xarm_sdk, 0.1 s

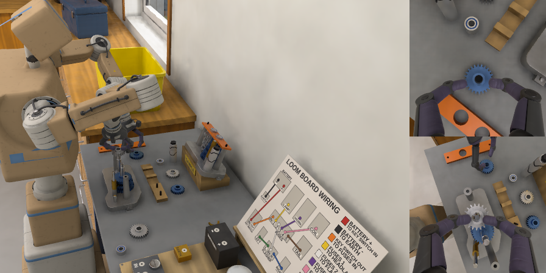R 270 -16 1022, 17 37 -91, 92 -39 1, 19, tips 0 -20 131, 0 16 131. L 380 157 893, 25 -32 -91, -79 -62 0, 36, tips 0 27 130, 0 -26 131. Base. Camera 42 -1302 1865, 36 78 -51, 92 -38 7
right.set_servo_cartesian([270.2, -15.6, 1022.2, 179.2, -23.9, 67.5])
right.set_gripper_position(129)
right.move_thumb(0.0, -19.7, 131.1)
right.move_index(0.0, 16.0, 131.5)
left.set_servo_cartesian([380.2, 156.9, 892.7, -179.9, -23.9, -51.8])
left.set_gripper_position(245)
left.move_thumb(0.0, 26.8, 130.2)
left.move_index(0.0, -26.2, 131.0)
base.move(0.0, 0.0, 0.0)

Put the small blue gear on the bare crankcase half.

right.set_servo_cartesian([270.5, -17.2, 1022.0, 179.3, -23.9, 67.5])
right.set_gripper_position(31)
right.move_thumb(0.0, -3.6, 120.9)
right.move_index(0.0, -7.8, 116.2)
left.set_servo_cartesian([380.3, 154.8, 892.2, -179.9, -23.9, -51.8])
left.move_thumb(0.0, 27.2, 130.6)
left.move_index(0.0, -26.3, 131.0)
